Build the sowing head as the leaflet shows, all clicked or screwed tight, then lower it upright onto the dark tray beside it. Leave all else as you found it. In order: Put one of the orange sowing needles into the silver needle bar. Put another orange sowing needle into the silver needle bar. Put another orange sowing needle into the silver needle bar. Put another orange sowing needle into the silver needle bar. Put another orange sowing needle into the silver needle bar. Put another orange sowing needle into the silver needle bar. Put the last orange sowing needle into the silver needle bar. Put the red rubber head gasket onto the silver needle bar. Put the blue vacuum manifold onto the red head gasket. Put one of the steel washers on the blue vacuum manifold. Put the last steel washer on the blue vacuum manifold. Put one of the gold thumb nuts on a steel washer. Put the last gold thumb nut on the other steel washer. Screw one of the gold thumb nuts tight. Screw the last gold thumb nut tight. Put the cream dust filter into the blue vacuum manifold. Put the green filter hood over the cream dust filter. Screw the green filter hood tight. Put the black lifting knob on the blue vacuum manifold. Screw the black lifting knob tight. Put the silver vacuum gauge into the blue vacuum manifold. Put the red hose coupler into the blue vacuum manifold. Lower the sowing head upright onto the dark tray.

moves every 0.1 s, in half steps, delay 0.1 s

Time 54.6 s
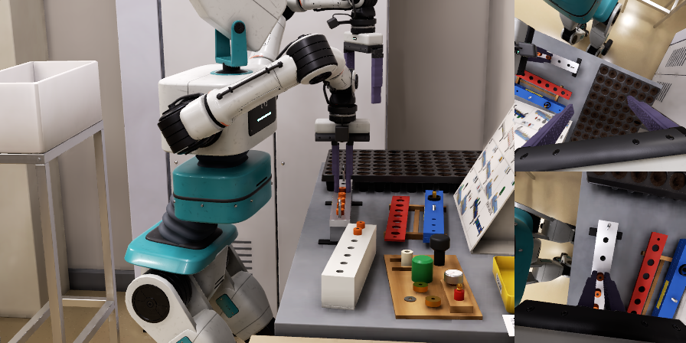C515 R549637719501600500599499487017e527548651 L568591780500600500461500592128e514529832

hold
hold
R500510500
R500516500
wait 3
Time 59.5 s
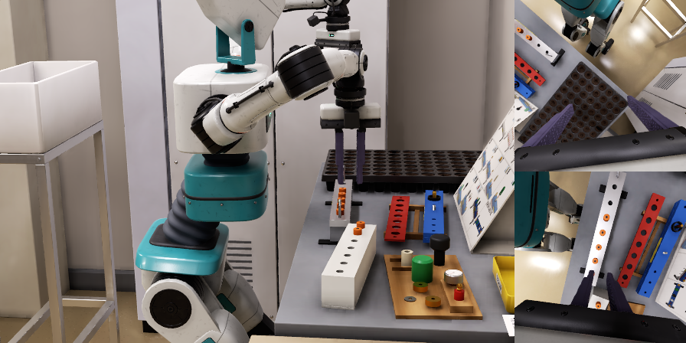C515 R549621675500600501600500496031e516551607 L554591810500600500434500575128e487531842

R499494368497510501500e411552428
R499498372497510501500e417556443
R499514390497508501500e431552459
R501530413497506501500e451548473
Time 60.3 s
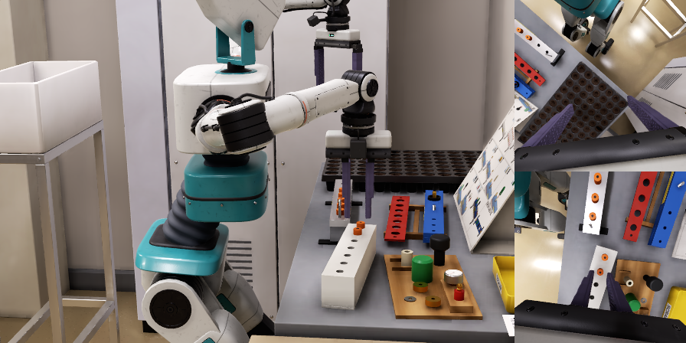C515 R549629641500600500599500488031e494569591 L554591810500600500434500575128e487531842

R500500500
hold
hold
hold
hold
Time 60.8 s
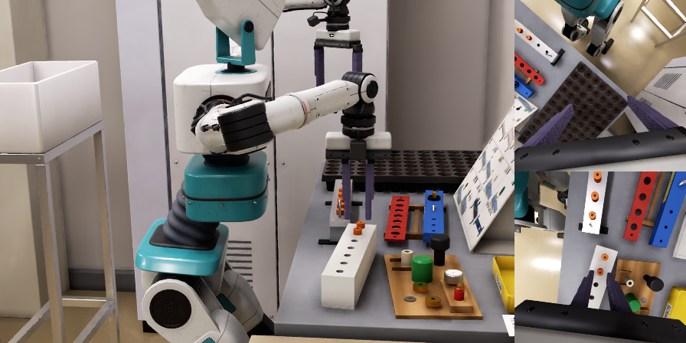C515 R549629641500600500599500488031e494569591 L554591810500600500434500575128e487531842

R500518500
R499534502
R499538502502502501500
R500530500
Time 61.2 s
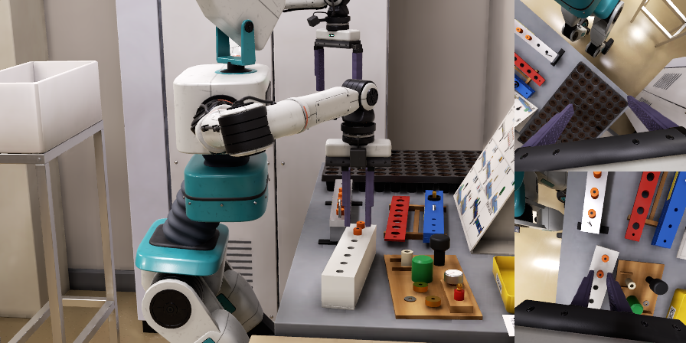C515 R549634642500600500599500487031e494571591 L554591810500600500434500575128e487531842

R502516501
R500506500
hold
R500500500500500500470
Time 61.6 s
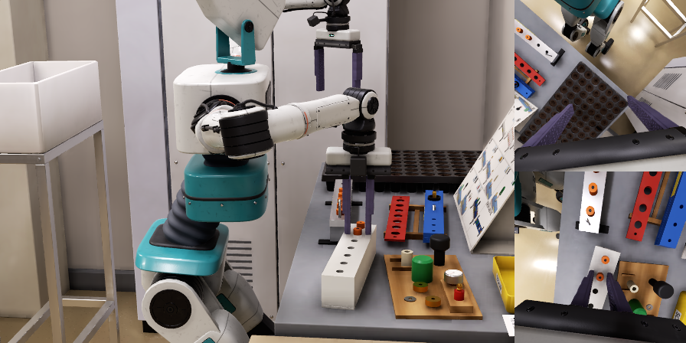C515 R549637642500600500599500487031e494572590 L554591810500600500434500575128e487531842

hold
hold
hold
hold
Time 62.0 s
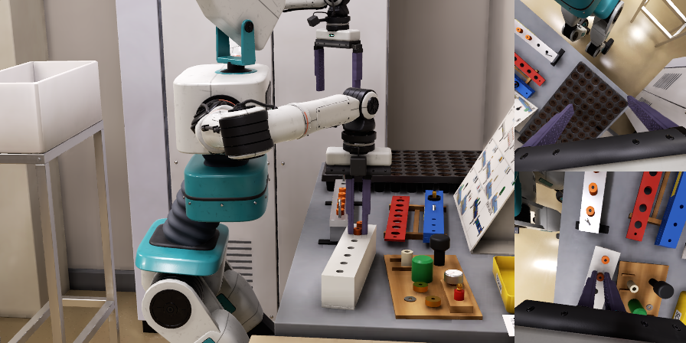C515 R549637642500600500599500487017e494572590 L554591810500600500434500575128e487531842

hold
R500482500
R500460500
R500426500
R500402504e508460511
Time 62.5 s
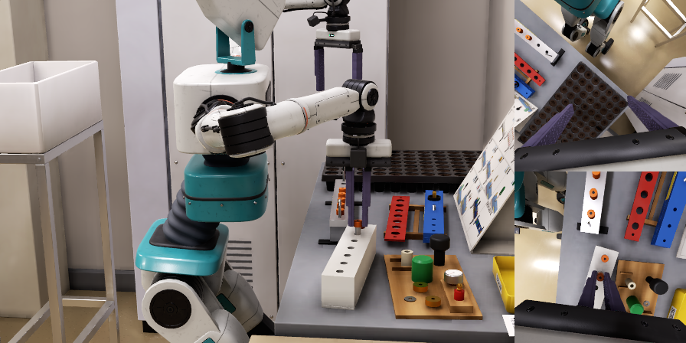C515 R549628642500600500599500487017e494569591 L554591810500600500434500575128e487531842

R500404527
R502422555
R503456589
R502484617
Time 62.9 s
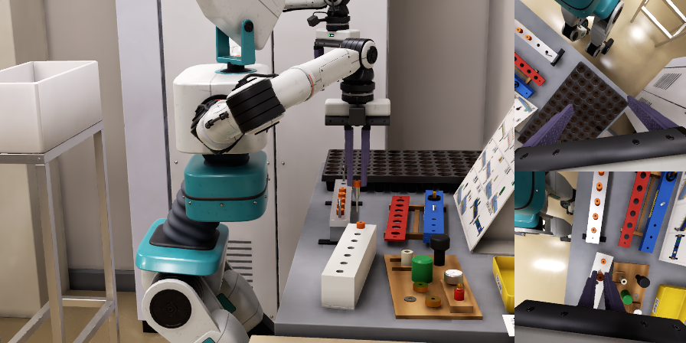C515 R550611653500600500599500487017e502557597 L554591810500600500434500575128e487531842

R502498631e573434563
R504502631e572436576
R504502631e572446585
R504502631e570454593
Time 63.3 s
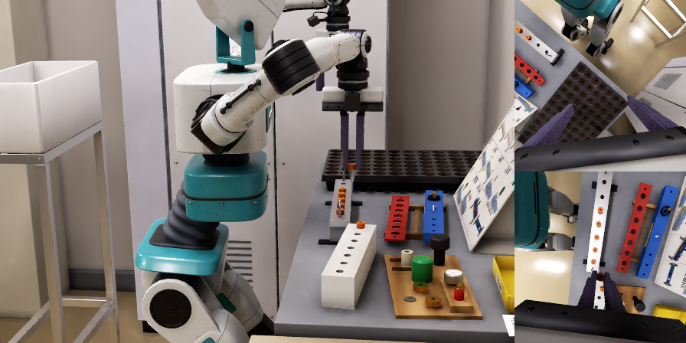C515 R550611682499600499599500487017e519543614 L554591810500600500434500575128e487531842

R503502633e565460602
R503502633e557468609
R505502632e548476614
R505504630e541484614
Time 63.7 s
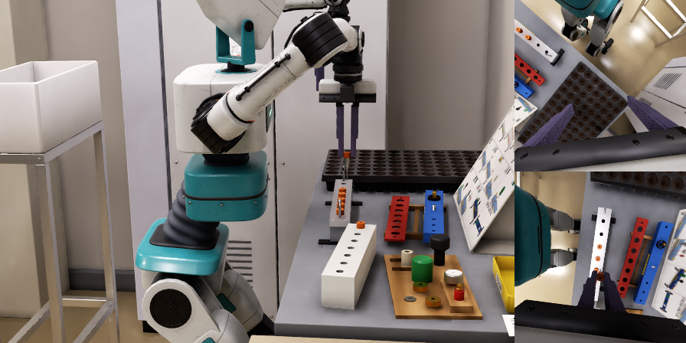C515 R550611711499600499599501487017e532535639 L554591810500600500434500575128e487531842

R504518609
R503534584
R503542548 L500500500
R502540519
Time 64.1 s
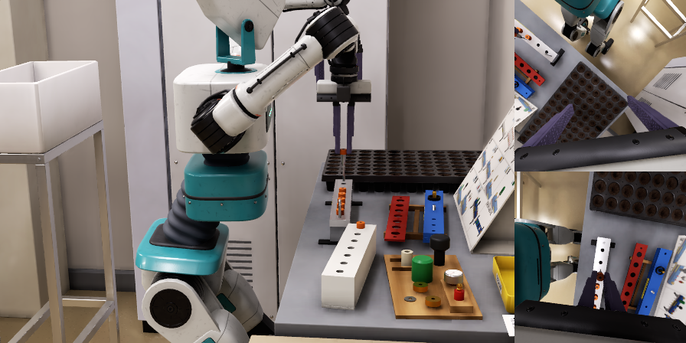C515 R550617729499600499599501487017e538536656 L554591810500600500434500575128e487531842

R503522504
R502508501
R500502500
hold
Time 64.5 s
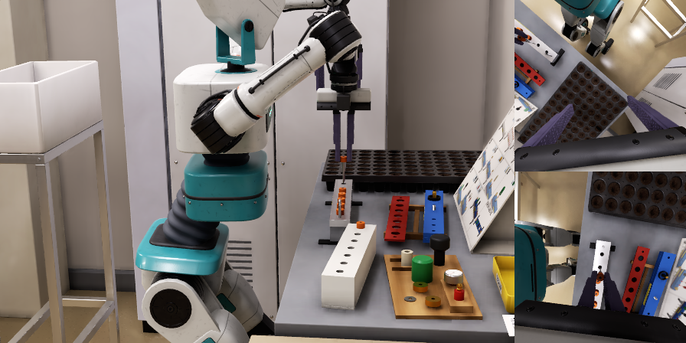C515 R550620730500600500599500487017e539537657 L554591810500600500434500575128e487531842

hold
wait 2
R500510500
R501522503
R501534503498500499500
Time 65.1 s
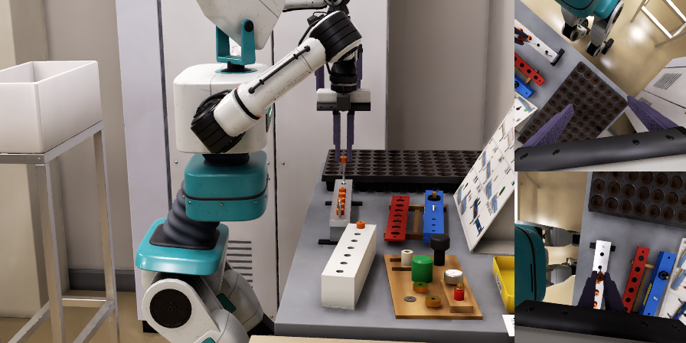C515 R550622730500600500599500487017e540538657 L554591810500600500434500575128e487531842

R499542502
R500552500
R501558498e512516508
R500546500
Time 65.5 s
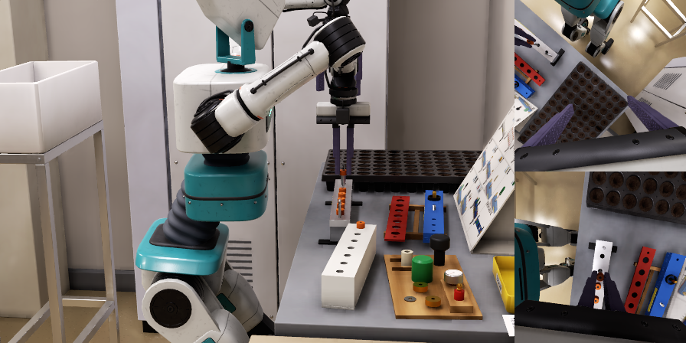C515 R551632730500600499599500487017e542542659 L554591810500600500434500575128e487531842

R500528500
R500514500
hold
hold
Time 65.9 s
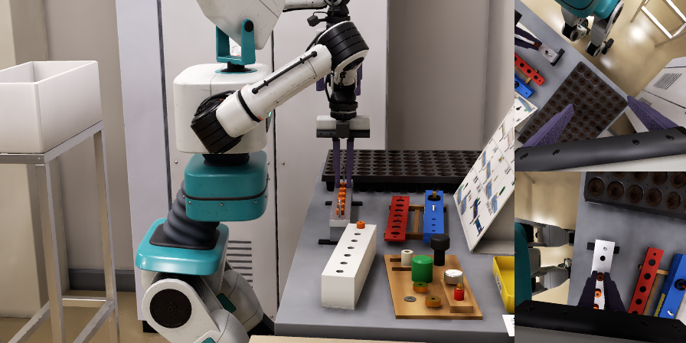C515 R550637730500600500599500487017e543543660 L554591810500600500434500575128e487531842

hold
R500510500
R500516500
hold
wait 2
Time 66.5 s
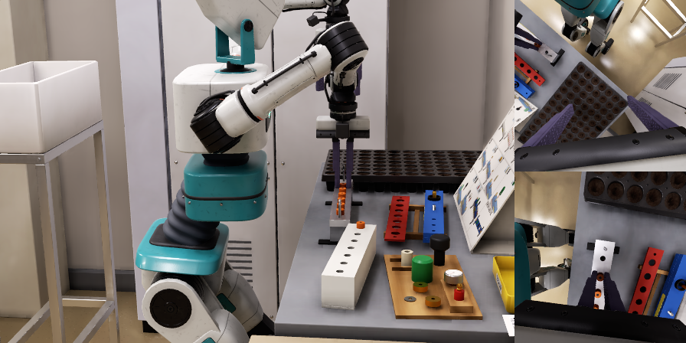C515 R550637730500600500599500487017e543543660 L554591810500600500434500575128e487531843

R501508498500500500510
R501502498500500500514
hold
hold
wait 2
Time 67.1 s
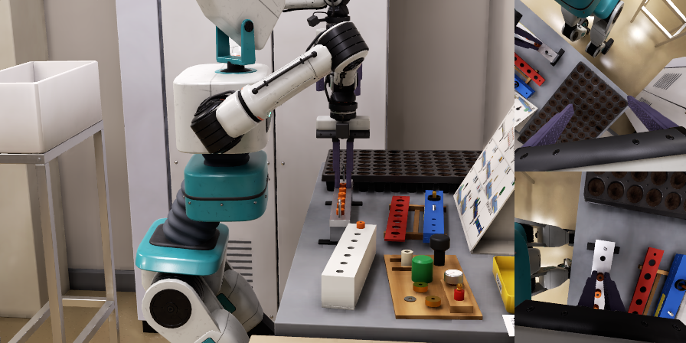C515 R550637730500600500599500487027e543543660 L554591810500600500434500575128e487531842

hold
R499496502
R500482500
R501466498
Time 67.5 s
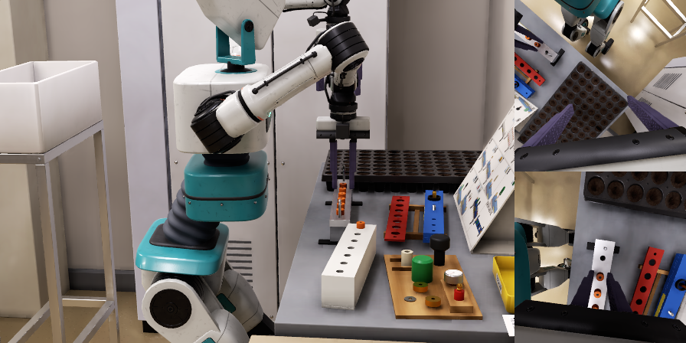C515 R550637730500600500599500487031e543542660 L554591810500600500434500575128e487531842

R501446485
R500434464
R502448429
R503470401e466492403
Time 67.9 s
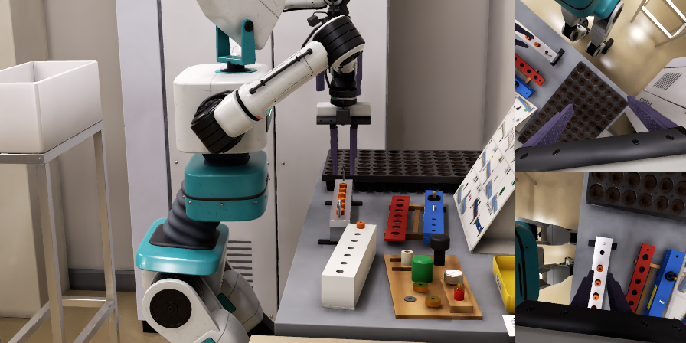C515 R551625724501600500599499487031e538539649 L554591810500600500434500575128e487531843

R503486383e458502392
R500492379e453514389
R502496376e447524391
R502496376e440530396
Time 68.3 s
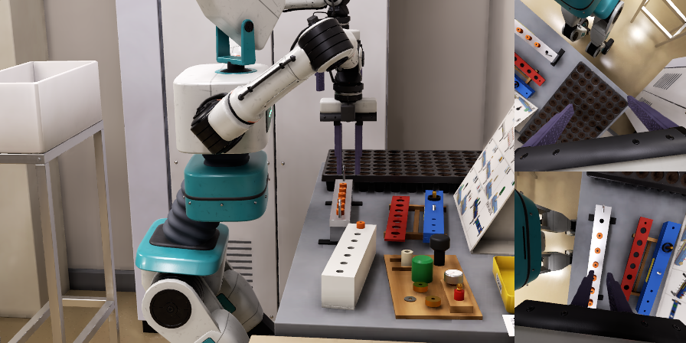C515 R551622699501600501599499487031e528541624 L554591810500600500434500575128e487531843

R502496376e434536404
R502496376e428542412
R504496377e425546422
R503500383e430550434
